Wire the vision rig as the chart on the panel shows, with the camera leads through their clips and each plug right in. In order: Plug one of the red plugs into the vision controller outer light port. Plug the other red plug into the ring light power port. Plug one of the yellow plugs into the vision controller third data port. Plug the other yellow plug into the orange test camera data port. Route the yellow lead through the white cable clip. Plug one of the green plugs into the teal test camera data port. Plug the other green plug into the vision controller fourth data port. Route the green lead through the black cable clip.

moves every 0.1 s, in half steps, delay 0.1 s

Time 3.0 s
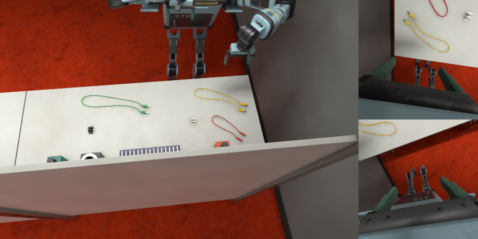C566 R505748503500600500400500497110e430710497 L579768449500600499400500496110e633725503

hold
B502499503
B506496512
B513493525
B519490537
B525487548
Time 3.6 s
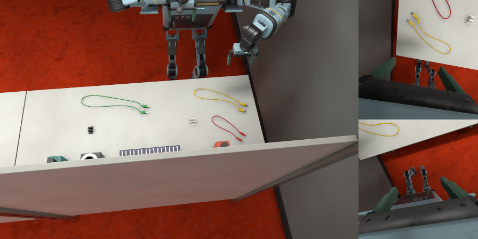C566 R506748499500600500400500492110e432710491 L584768449500600499400500491110e634725505

B530484557
B534482565
B537481570
B539481574
B540481576
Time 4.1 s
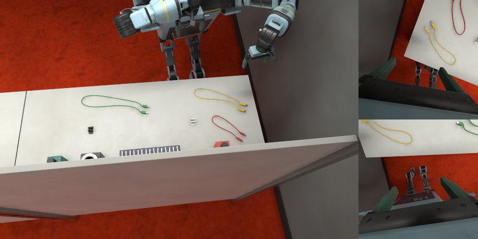C566 R517748478500600500405500469110e446710455 L605768449500600499405500468110e640725514

B539481574
B538481573
B536482568
B532484561
B527486553
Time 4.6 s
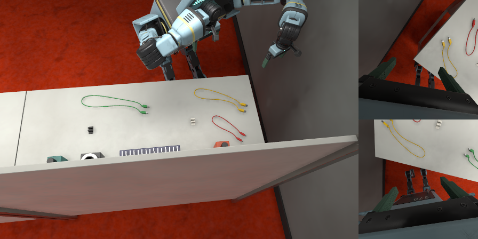C566 R537748458500600500417500444110e474710417 L628768454500600499418500443110e645725528

B522488544
B517491533
B511494521
B504497509
hold
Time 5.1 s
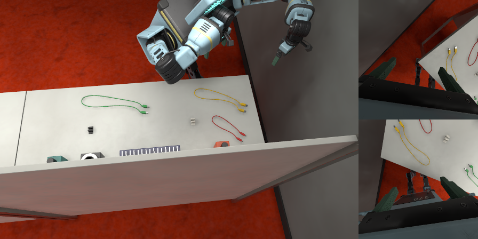C566 R548748451499600500425500433110e494710400 L639768459500600499426500433110e645725535

hold
hold
hold
hold
hold
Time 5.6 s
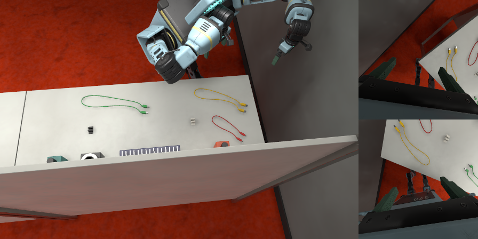C566 R547748452500600500425500433110e494710400 L639768459500600499426500433110e645725536

hold
R507514485500498500496
R517530466499498499489
R528544448497496497500
R535554435497494497492e496542473
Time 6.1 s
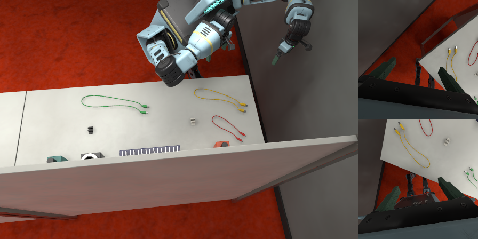C566 R550752447500600499426500432099e494713398 L639768460500600499426500433110e645725536

R538560430497494497500e496546473
R538562430497494497493e496544476
R538562430497496497500
R538560430496496496492
R538560430496494496500
